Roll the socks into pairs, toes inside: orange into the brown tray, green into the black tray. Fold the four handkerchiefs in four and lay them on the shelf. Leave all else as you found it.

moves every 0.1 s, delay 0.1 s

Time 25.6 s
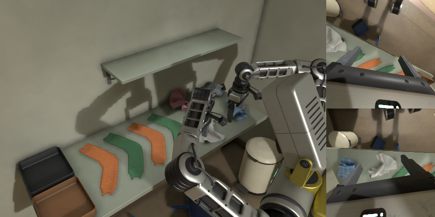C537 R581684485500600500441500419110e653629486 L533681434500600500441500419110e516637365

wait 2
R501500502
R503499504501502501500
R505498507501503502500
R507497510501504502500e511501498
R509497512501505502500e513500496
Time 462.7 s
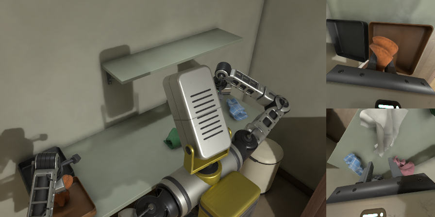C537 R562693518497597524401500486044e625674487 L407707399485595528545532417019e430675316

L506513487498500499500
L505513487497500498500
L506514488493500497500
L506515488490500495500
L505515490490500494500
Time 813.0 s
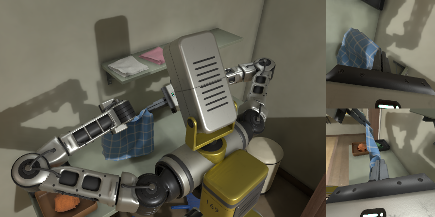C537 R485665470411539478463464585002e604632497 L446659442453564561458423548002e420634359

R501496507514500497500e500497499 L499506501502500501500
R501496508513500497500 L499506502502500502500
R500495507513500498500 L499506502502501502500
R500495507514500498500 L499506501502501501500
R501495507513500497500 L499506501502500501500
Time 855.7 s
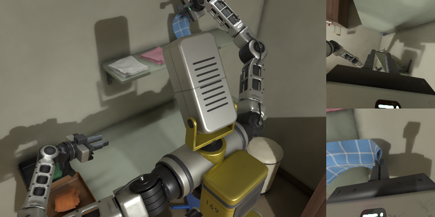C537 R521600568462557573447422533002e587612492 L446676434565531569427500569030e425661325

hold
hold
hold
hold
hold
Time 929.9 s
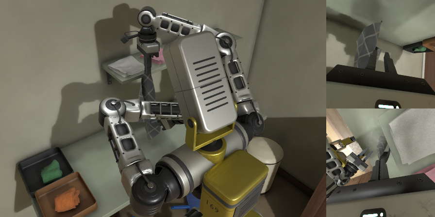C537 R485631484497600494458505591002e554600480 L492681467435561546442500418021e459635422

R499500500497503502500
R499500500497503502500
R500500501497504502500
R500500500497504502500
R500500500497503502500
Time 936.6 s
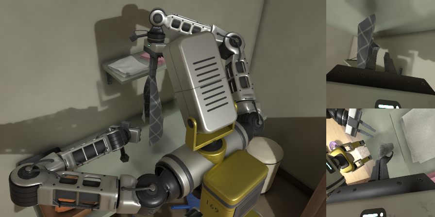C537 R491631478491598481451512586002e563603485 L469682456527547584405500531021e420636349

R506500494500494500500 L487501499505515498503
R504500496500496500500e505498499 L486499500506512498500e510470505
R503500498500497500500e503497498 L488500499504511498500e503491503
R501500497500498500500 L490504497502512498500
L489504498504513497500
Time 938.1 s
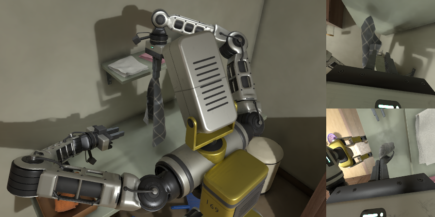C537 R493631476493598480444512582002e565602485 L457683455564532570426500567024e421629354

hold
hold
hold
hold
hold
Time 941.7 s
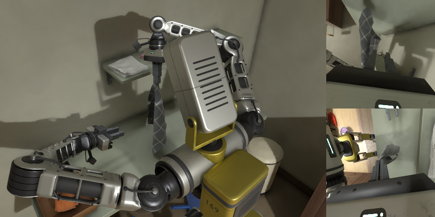C537 R494637475499593464432526569002e563608490 L457683455564532570426500567024e421629354

hold
hold
hold
hold
hold
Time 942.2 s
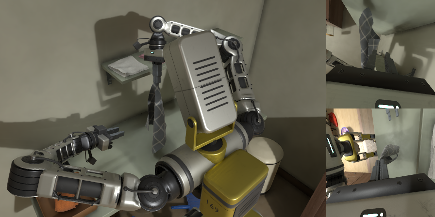C537 R494637475499593464432526569002e563608490 L457683455564532570426500567024e421629354

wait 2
L502501501499497501500
L504502502497494502500
L506502503495491503500e501499494
L507502504494488504500e502496494
L508502503494487504500e503493497
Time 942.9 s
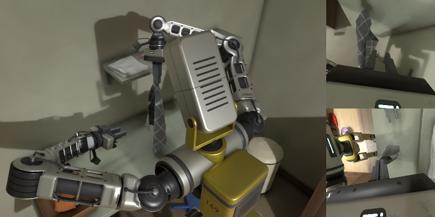C537 R494637475499593464432526569002e563608490 L460684456550540577416501554024e422628352

L509503503494487504500
L510503503494486504500
L511503502494486503500
L511503502495486503500
L511504502495486502500
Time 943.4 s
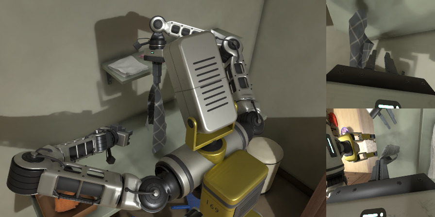C537 R494637475499593464432526569002e563608489 L465686457528550582405500533024e423626354

L510504501495486502500
L511503501496486501497
L511502501496486500500
L511502500496485500500
L512502499496485500500e510491534
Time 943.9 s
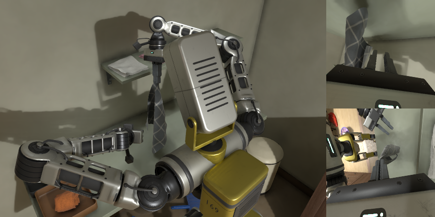C537 R494637475499593464432526569002e563608489 L472687458505558581400501505021e423626366

L514503499496485500500
L515503499497485501500
L517504499498486501500
L518504500500487501500
L519504501502488501500
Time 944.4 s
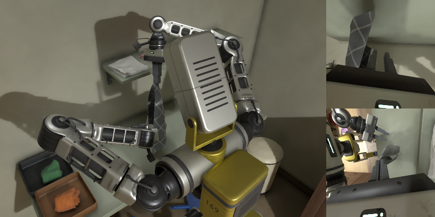C537 R494637475499593464432526569002e563608489 L482690458481561577403500476021e432622389

L516503501503491501500
L511502501502494501500
L506501500501497500500
hold
hold
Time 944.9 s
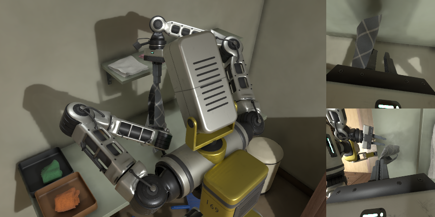C537 R494637475499593464432526569002e563608489 L486690458474559577405500468021e438624401

hold
L500501502
L500501505
L499501508e502498501
L499501510
L499501510500501500500
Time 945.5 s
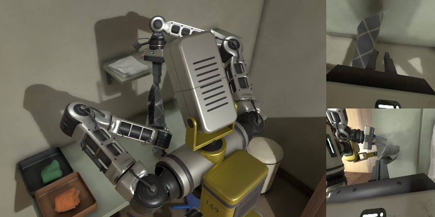C537 R494637475499593464432526569002e563608489 L486691461474559577405500468021e439624401

L498502510
L497502511
L497502511
L497502510500501500500
L497501510
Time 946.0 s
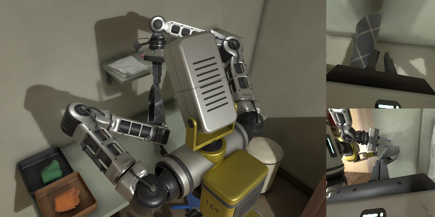C537 R494637475499593464432526569002e563608489 L484692467475559577405500470021e438626402

L497501508500501500500
L498501505
hold
L500500501
hold
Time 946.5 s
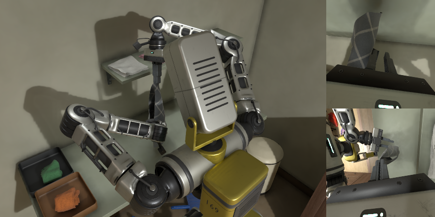C537 R494637475499593464432526569002e563608489 L483692470476559577404500470021e438626402

L500500500
hold
hold
hold
hold
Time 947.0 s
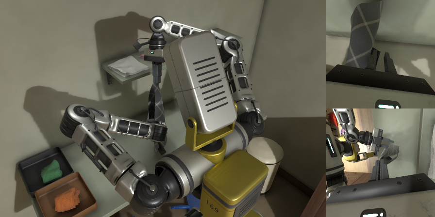C537 R494637475499593464432526569002e563608489 L483692470476559577404500470021e438626402

hold
hold
hold
hold
L501500500500500500489
L501500500500500500479
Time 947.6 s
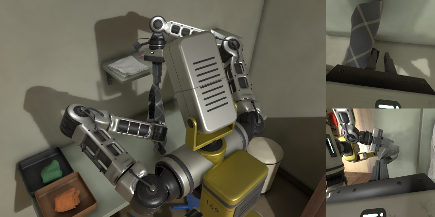C537 R494637475499593464432526569002e563608489 L483692470476559577404500470003e438626402

L501500501
L501500501
L501500500
hold
hold
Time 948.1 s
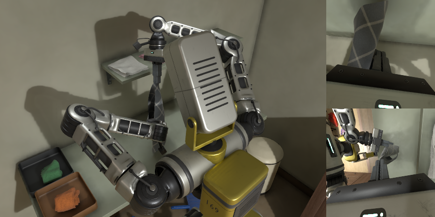C537 R494637475499593464432526569002e563608489 L484692470476559577404500470002e438626402

hold
hold
hold
hold
hold
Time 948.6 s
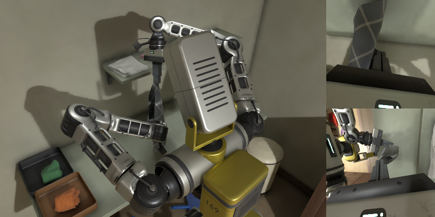C537 R494637475499593464432526569002e563608489 L484692470476559577404500470002e438626402

hold
hold
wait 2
R500500500501500501500 L497498498499501502500e501492497
R500501500501500502500 L494496496497503505500
R500501500501500503500 L491493493495505508500
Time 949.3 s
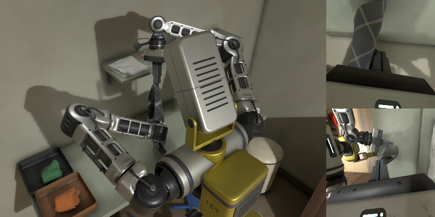C537 R494637475497594465432524569002e564608490 L482691469475559577404496472002e438624401

R499501500501501504500 L488492491494505510500
R498501500502501505500 L486491491493506511500
R498501501502500506500 L486491491493506512500
R498502500502500506500 L487490491493506512500
R499502500502501507500 L487490491493506511500e504481484
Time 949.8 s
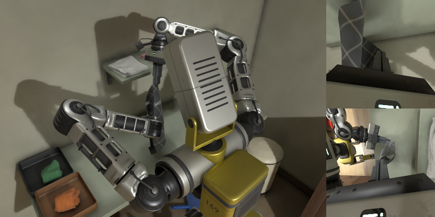C537 R493638475489594467431516570002e568609491 L476687464471563572404475484002e438614392

R499502500502501507500 L486490491494505511500
R498503500502501507500 L487490491494505511500
R497504500502501508500 L487490492493506511500
R498504501503501509500 L487490492493506512500
R498504501503501509500 L487490491493506512500
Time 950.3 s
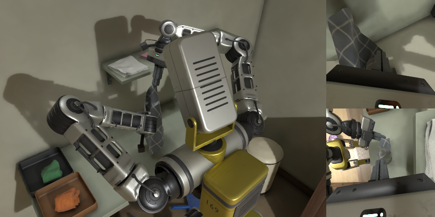C537 R492640475473592472430502572002e576611493 L468681459465565567412452501002e440606384

R498505500503500509500 L487489491493506511500
R497506500503500510500 L486489492494506511500e506487484
R497506500503501510500 L487490492494505511500
R498506500503501510500e516505501 L487490492493505511500
R497507500503501510500e517505500 L486490492493506512500
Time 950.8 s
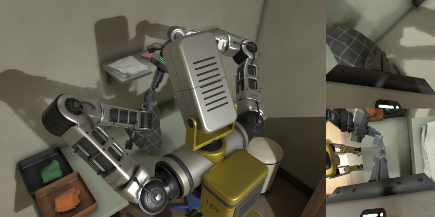C537 R491643475458588477432486572002e584614494 L461675454459566563424437515002e443599375

R497508500503501511500 L487489492494506512500
R497508500504501511500 L487489492494506511500
R497509501504501511500 L487490492493505511500e497499487
R496510501504501511500 L487490492493505511500e493504488
R496511501503502512500 L487490493494506511500e490507488
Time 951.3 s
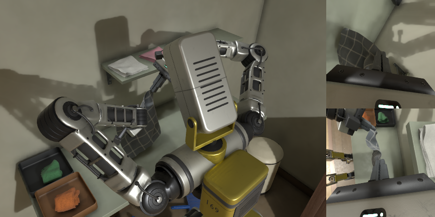C537 R489648475440578484438468572002e593619495 L454670450452564560441426532002e442598367

R497512500504501513500 L487489493494506512500e491506488
R497512500504501513500 L487489492493506512500e495503487
R497512501504501513500 L488488493493506511500e495504487
R497512501504501513500 L489487493494505511500e493506488
R497513501504501513500 L489488493494505511500e496504489
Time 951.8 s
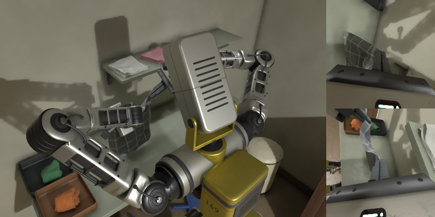C537 R487654475422562490451448570002e601627496 L447663446445561558463421548002e438601359

R498511501504501511500 L492491495495504508500e497502491
R499507500503501507500 L495493497497503506500e497502494
R499503500501501503500 L497497498e497502497
R499501500500500501500
hold
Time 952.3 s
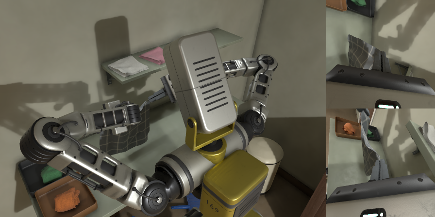C537 R486658475414550494460439568002e604630496 L444659443442558557475420555002e437602356

hold
hold
hold
hold
hold
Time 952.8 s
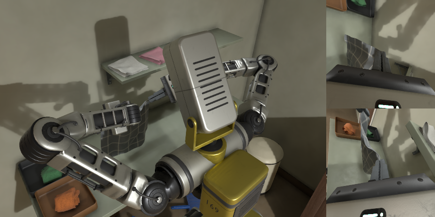C537 R486658475414550494460439568002e604630496 L444659443442558557475420555002e437602357

hold
hold
hold
hold
hold
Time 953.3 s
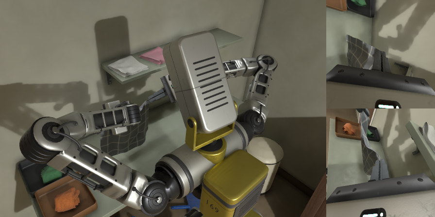C537 R486658475414550494460439568002e604630496 L444659443442558557475420555002e437602357

hold
hold
hold
hold
hold
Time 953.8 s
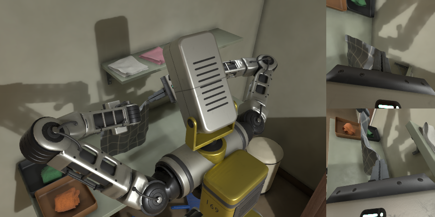C537 R486658475414550494460439568002e604630496 L444659443442558557475420555002e437602357

hold
R502502499501498500500 L501501498498500498500
R503504498503494500500 L502504496496500495500
R505509496504491499500 L504508494494499493500
R506513494505490499500 L505513491492498491500
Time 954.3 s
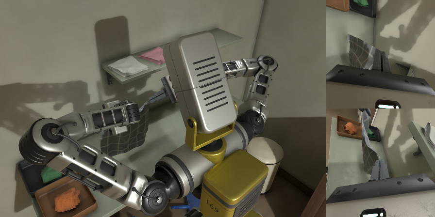C537 R487660474415551489454437562002e605632496 L445661442445565553469425559002e436603356

R507518492505493499500 L506518490492498492500
R507521491504497499500 L507521490493499493500
R505523494504499499500 L505523493494499496500
R502524498505498499500 L502524498e498502511
R498524503506498499500 L498524503500500500500e497504513
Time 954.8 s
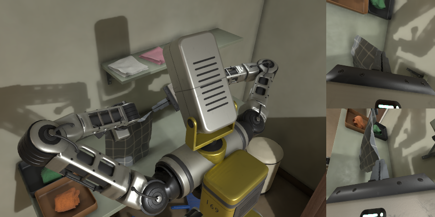C537 R490672471416553487448432552002e606636497 L448673438451575544460436566002e435605359

R495522507507499499500 L495522507502501501500e495507514
R491519512507500499500 L491519511504501502500
R489517515505500499500 L488516515504501503500
R487514517503501499500 L487513517504501504500
R486511518502502500500 L487511518504501503500e492515513
